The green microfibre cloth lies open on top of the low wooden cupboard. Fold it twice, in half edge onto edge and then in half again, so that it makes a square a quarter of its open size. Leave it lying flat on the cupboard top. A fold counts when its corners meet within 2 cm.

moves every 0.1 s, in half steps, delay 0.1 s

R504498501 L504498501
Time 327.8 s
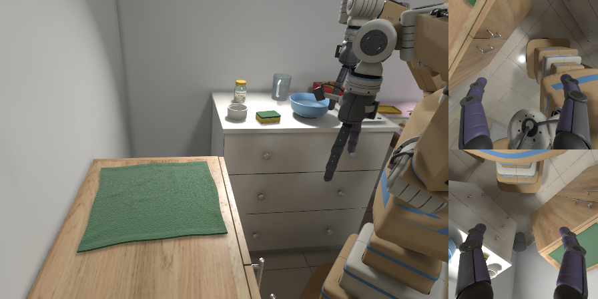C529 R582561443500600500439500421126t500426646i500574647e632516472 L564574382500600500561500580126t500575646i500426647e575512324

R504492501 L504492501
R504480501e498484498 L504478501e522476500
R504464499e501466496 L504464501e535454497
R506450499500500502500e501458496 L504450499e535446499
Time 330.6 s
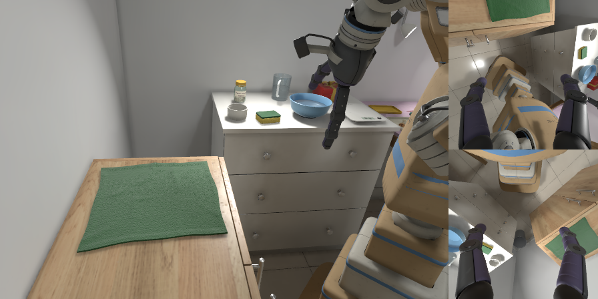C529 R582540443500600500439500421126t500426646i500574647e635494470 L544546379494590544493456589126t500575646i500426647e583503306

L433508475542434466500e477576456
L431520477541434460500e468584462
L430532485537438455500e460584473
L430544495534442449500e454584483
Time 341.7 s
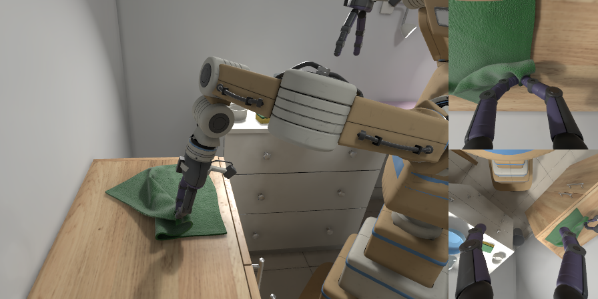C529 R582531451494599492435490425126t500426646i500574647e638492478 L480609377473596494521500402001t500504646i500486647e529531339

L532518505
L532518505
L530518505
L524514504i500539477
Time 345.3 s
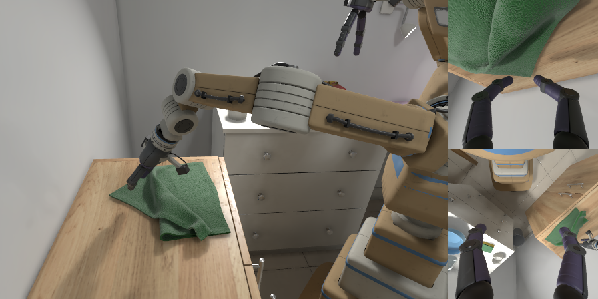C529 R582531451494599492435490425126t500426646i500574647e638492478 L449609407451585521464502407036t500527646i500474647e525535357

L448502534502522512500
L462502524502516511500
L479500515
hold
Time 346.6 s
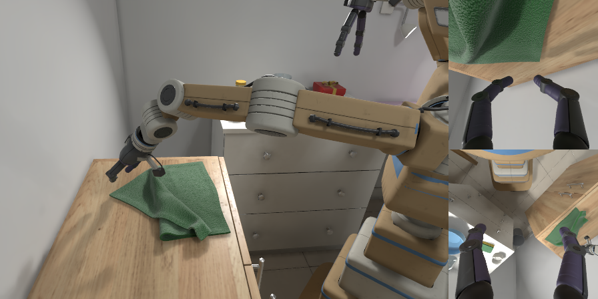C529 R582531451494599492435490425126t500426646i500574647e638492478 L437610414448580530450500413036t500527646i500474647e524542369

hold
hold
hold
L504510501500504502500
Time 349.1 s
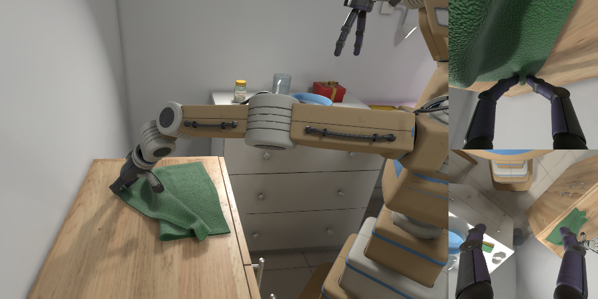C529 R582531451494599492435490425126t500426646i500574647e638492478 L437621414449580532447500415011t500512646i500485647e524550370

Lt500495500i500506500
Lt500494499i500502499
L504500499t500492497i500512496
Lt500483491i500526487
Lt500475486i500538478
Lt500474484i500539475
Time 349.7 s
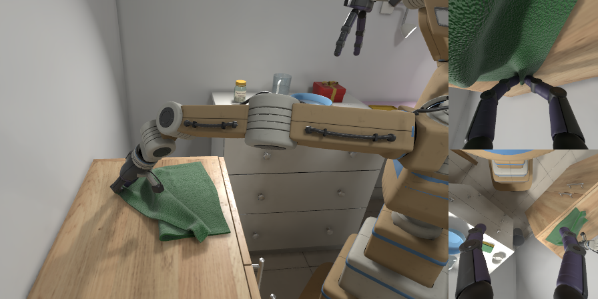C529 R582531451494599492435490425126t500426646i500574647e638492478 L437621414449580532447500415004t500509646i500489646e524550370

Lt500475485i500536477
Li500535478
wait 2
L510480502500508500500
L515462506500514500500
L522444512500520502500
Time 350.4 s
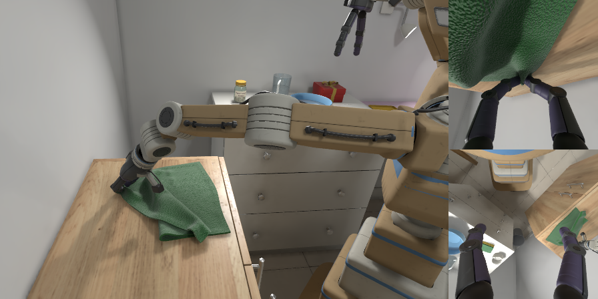C529 R582531451494599492435490425126t500426646i500574647e638492478 L437620414450580533445500417002t500508646i500490646e524549369

L529434519500526500500
L536432526500532500500
L542438531500534500500
L547450536500534500500
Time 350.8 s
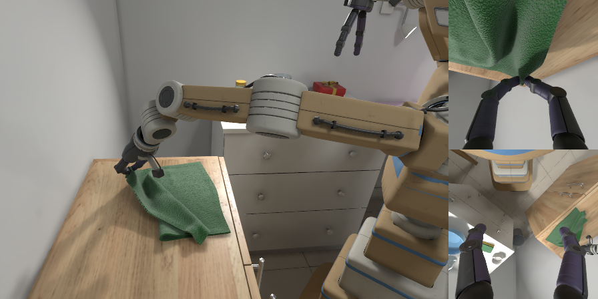C529 R582531451494599492435490425126t500426646i500574647e638492478 L443607418457580542430500429001t500508645i500490646e524540364

L554462541500534500500t500476486e504488503
L561478546500534498500
L565494551500534498500
L563508551500530500500
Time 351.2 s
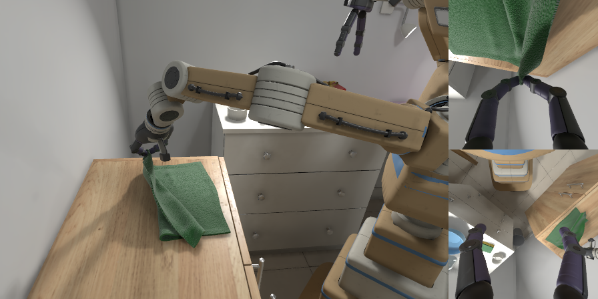C529 R582531451494599492435490425126t500426646i500574647e638492478 L454600427469580551414500448001t500508645i500490646e525536362

L561518548500528500500
L560526546500524500500
L554530543500520500500
L545528536
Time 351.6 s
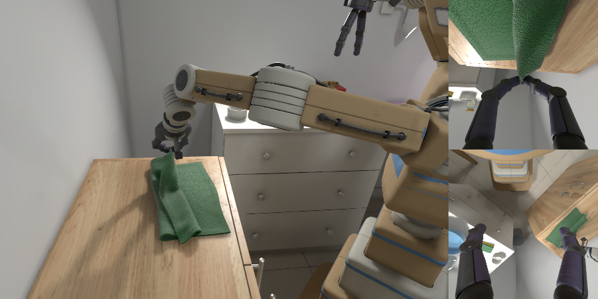C529 R582531451494599492435490425126t500426646i500574647e638492478 L466604438480580556406499467001t500508645i500490646e525537363

L536522526500504500500
L522512514
L509502506502502500500
L504496501
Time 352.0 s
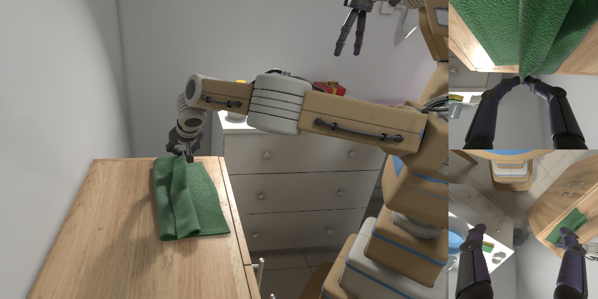C529 R582531451494599492435490425126t500426646i500574647e638492478 L474609444483580557404499472001t500508645i500490646e524539364

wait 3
L502496500
hold
L502498500
hold
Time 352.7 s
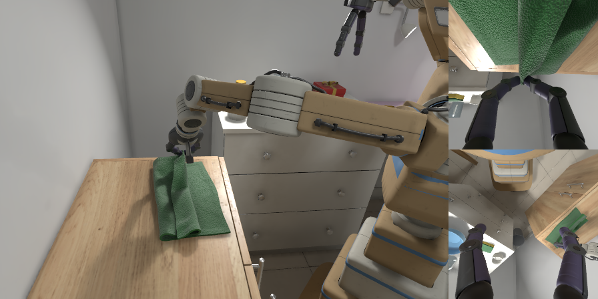C529 R582531451494599492435490425126t500426646i500574647e638492478 L473609444483580558404500473001t500508645i500490646e524539363

hold
hold
L511510508
L516524515
L518528517
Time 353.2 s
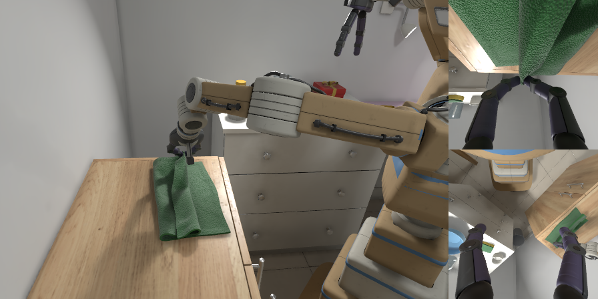C529 R582531451494599492435490425126t500426646i500574647e638492478 L474611445483580558404500473001t500508645i500490646e524540364

L514522514t500477486
L511512508t500486491i500525486
Lt500504498i500503496
Lt500517501i500486501
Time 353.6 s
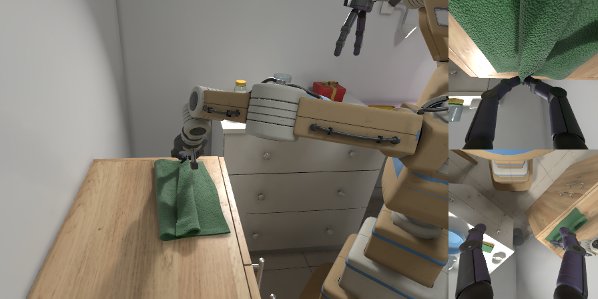C529 R582531451494599492435490425126t500426646i500574647e638492478 L476616448483580558404500473002t500509645i500490646e524543366

Lt500518501i500482501
Lt500516501i500482502
Lt500506501i500492501
Lt500500501i500498500
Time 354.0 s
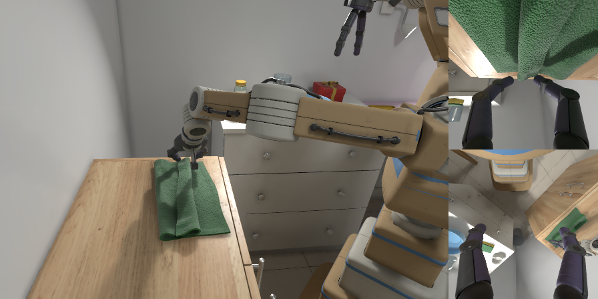C529 R582531451494599492435490425126t500426646i500574647e638492478 L476616448483580558404500473034t500527646i500476646e524543366

Lt500498500
Li500501500
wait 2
L512500504498484500500
L523504510498470500500
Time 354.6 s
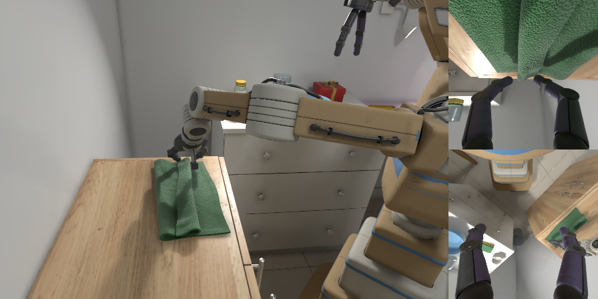C529 R582531451494599492435490425126t500426646i500574647e638492478 L476616448482580558404500471036t500527646i500474647e524543366

L536502514500468500500e500496500
L548498514500470500500e501492504
L552496516500474500500e502492512
L550496516500474500500
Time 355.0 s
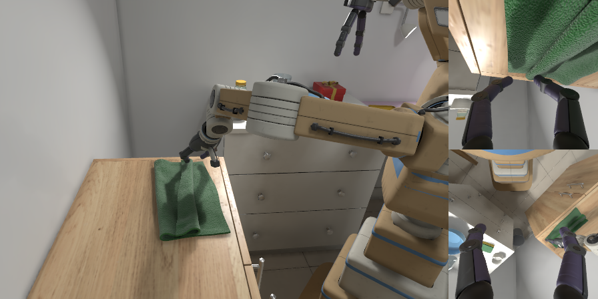C529 R582531451494599492435490425126t500426646i500574647e638492478 L484617451470580552414500450036t500527646i500474647e524542365

L550496516500474500500
L550494516500472500500
L540486515498470498500
L526476512496468497500
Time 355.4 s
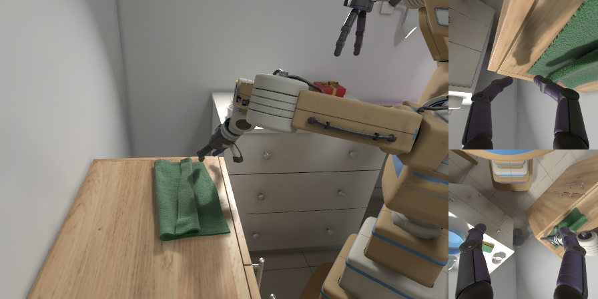C529 R582531451494599492435490425126t500426646i500574647e638492478 L494616454460580544426500433036t500527646i500474647e525541370

L513468510495464495500
L503460507495462493500
L494466501497462495500
L486474496496462497500
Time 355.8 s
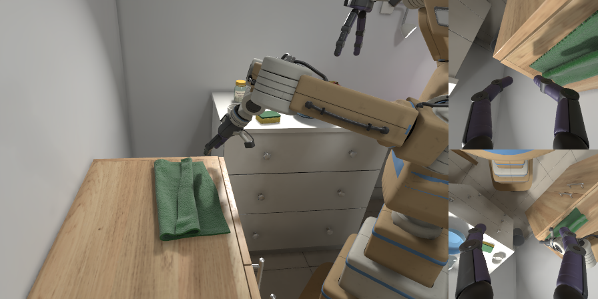C529 R582531451494599492435490425126t500426646i500574647e638492478 L495610455453583530446501416036t500527646i500474647e528536381

L478484488498464500500
L472492485500464502500
L469498481500462502500e518500539
L465500480500460502500e523496544
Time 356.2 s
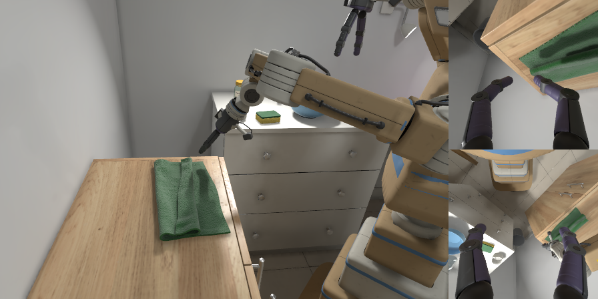C529 R582531451494599492435490425126t500426646i500574647e638492478 L490608452447583516472500404036t500527646i500474647e531535390

L465498480500462502500e523502544
L465498480500464502500
L465500478499464504500
L465500478499464504500
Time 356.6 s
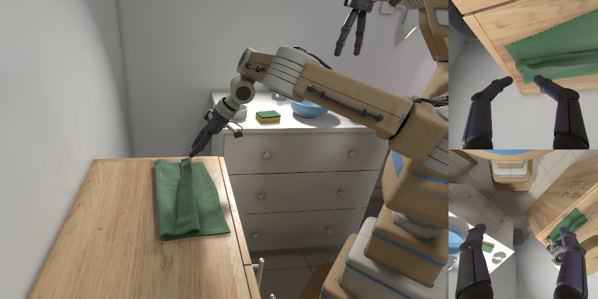C529 R582531451494599492435490425126t500426646i500574647e638492478 L481608448444583500500500400036t500527646i500474647e536535398

L469500481500466502500
L476512474496468499500e556552578
L480500483498476502500e567562577
L489482502503490507500e545544546
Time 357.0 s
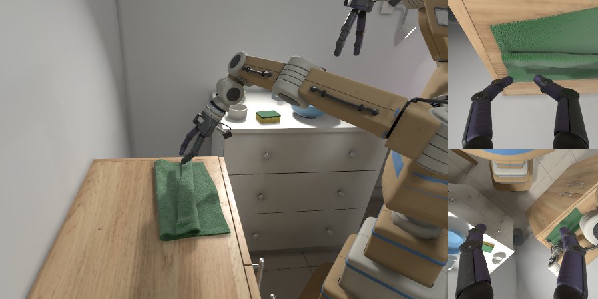C529 R582531451494599492435490425126t500426646i500574647e638492478 L474611442446583484525498403036t500527646i500474647e544543411

hold
hold
hold
hold
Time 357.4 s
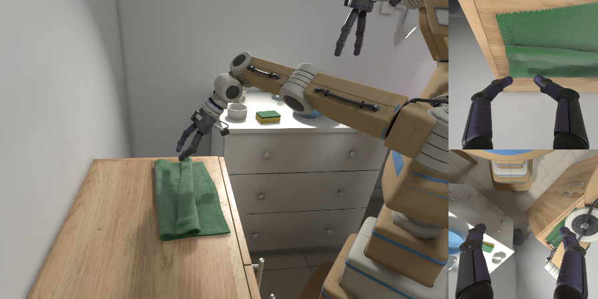C529 R582531451494599492435490425126t500426646i500574647e638492478 L473609443445582485527500404036t500527646i500474647e549548417

L501500470501500492500t500503500i500498500e465474464
L496500447504502485500t500514500i500486500
L494494436507502479500t500520500i500479500
L495496430506502477500
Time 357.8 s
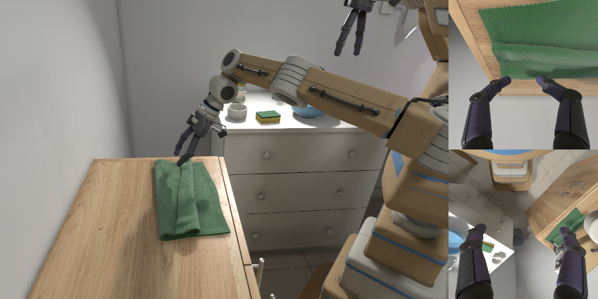C529 R582531451493599492435489425126t500426646i500574647e638492478 L472610438449585486526500404044t500531646i500471647e542542408

L495500428506504477500t500509500
L495500428506504475500
L495500428506504475500
L495500430506502477500
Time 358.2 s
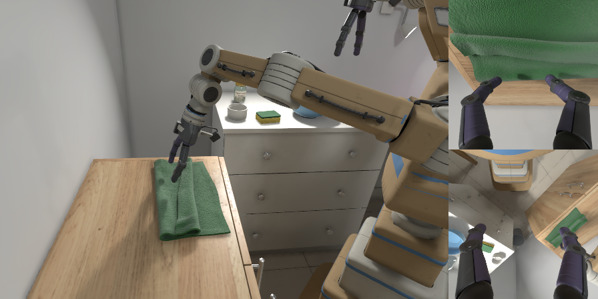C529 R582531450494599492435489425126t500426646i500574647e638492478 L470610424465593491524499403077t500547646i500454647e532537394

L495502432506502475500e496510497
L498504437506502477500e496514501
L512508453505502483500e493508483
L525520472502502490500e486496461
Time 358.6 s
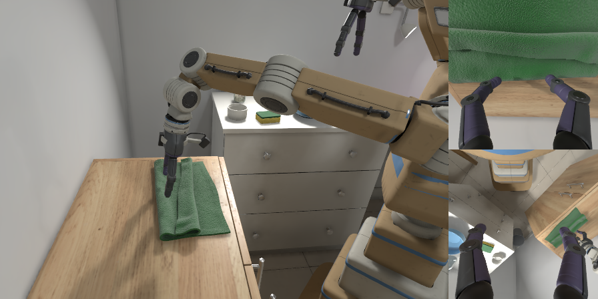C529 R582531451494599492435490425126t500426646i500574647e638492478 L468612408484599496522500402078t500548646i500453647e530539390

L534526489501500494500e483492455
L540524500
L545516507500500498500
L549504512
